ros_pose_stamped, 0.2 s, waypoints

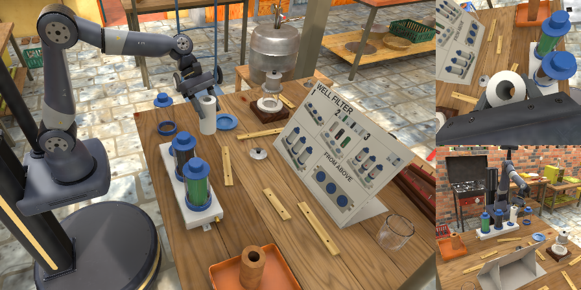R 552 -156 231, 22 -60 -77, -94 -34 0, 57. Camera 293 -897 782, 27 70 -67, 93 -36 0
pose: {position: {x: 0.5517, y: -0.1560, z: 0.2313}, orientation: {x: 0.772, y: -0.538, z: 0.276, w: 0.194}}
gripper: {position: 0.0571}

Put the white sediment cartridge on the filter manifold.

pose: {position: {x: 0.5171, y: -0.1295, z: 0.2162}, orientation: {x: 0.826, y: -0.454, z: 0.294, w: 0.160}}
gripper: {position: 0.0471}
